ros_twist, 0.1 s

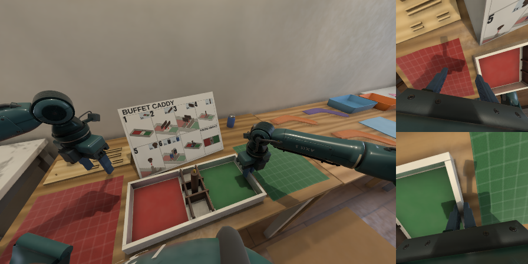R 476 -118 36, 0 0 -100, 50 -87 0, 10. L 309 374 161, 0 -1 -100, 0 -100 1, 65. Base. Camera 114 17 503, 78 16 -61, 20 -98 0

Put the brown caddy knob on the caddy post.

right_twist: {linear: {x: 0.000, y: 0.000, z: 0.000}, angular: {x: 0.00, y: 0.00, z: 0.00}}
right_gripper: {position: 0.000}
left_twist: {linear: {x: 0.002, y: 0.207, z: -0.041}, angular: {x: 0.00, y: 0.00, z: 0.00}}
left_gripper: {position: 0.065}
cmd_vel: {linear: {x: 0.000, y: 0.000}, angular: {z: 0.00}}
